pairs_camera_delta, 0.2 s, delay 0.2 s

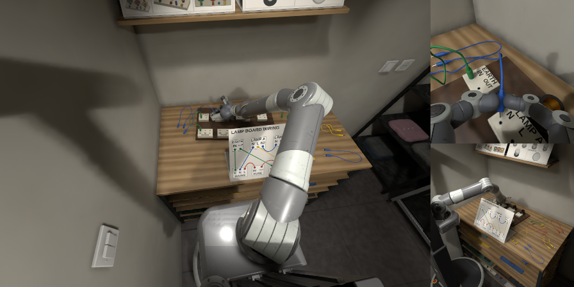R -6 -206 1116, -66 -9 74, 60 -66 46, 4, tips 0 -16 158, 30 126 155, 0 12 160, -30 126 156. Base. Head -9 55. Camera 875, 0 -57 -82

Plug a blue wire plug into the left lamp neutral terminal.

position x=+0 y=+0 z=+0 grip=-4 thumb thumb_x=+0 thumb_y=+4 thumb_z=-2 index index_x=+0 index_y=+0 index_z=+0 middle middle_x=+0 middle_y=-6 middle_z=-3 ring ring_x=+0 ring_y=+1 ring_z=-1 | base forward=+0 left=+0 turn_left=+0.0
